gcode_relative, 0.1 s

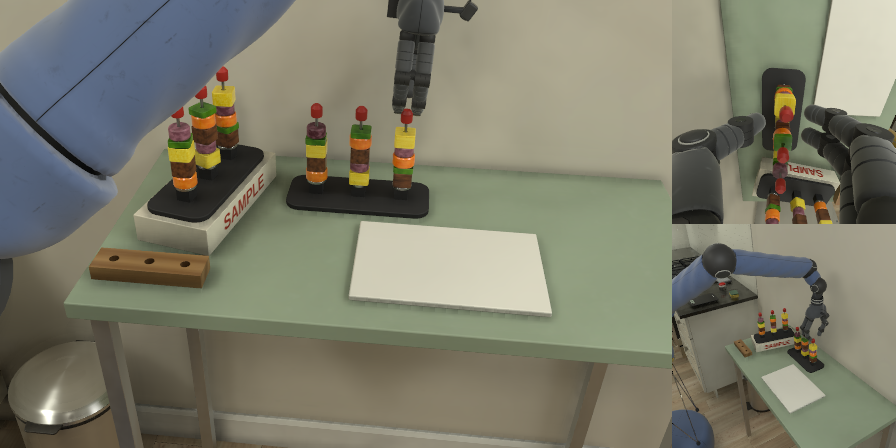R 754 -678 202, -3 6 -100, -99 10 4, 45, tips 0 -34 176, 15 33 178, -15 33 178. Base. Camera -336 -565 674, 83 0 -56, 1 -100 1

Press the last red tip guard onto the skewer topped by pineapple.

G91 G1 X-12.2 Y2.0 Z19.6 A-0.4 B-0.3 C0.0 S44.9
M100 (base) -0.1 0.0 0.0
